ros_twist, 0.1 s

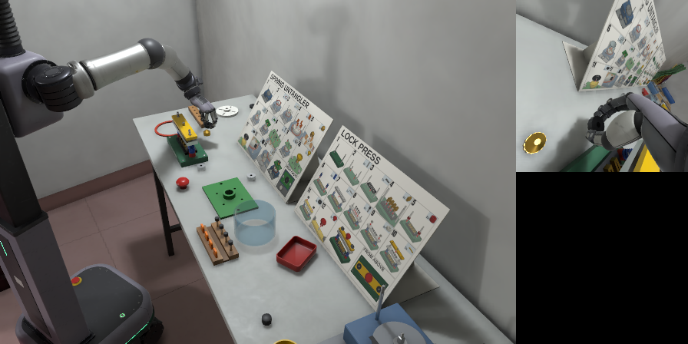R 581 -199 83, 0 0 -100, 0 -100 0, 22, tips 13 22 104, 20 56 105, 6 57 105, -8 35 48. Base. Camera -506 -1245 887, 66 50 -57, 59 -81 -2

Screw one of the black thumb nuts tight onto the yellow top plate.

twist: {linear: {x: -0.035, y: 0.059, z: 0.140}, angular: {x: -0.03, y: -0.03, z: 0.32}}
gripper: {position: 0.007}
thumb: {thumb_x: 0.000, thumb_y: 0.000, thumb_z: 0.000}
index: {index_x: 0.000, index_y: 0.000, index_z: 0.000}
middle: {middle_x: 0.000, middle_y: 0.000, middle_z: 0.000}
ring: {ring_x: 0.000, ring_y: 0.000, ring_z: 0.000}
cmd_vel: {linear: {x: 0.000, y: 0.000}, angular: {z: 0.00}}
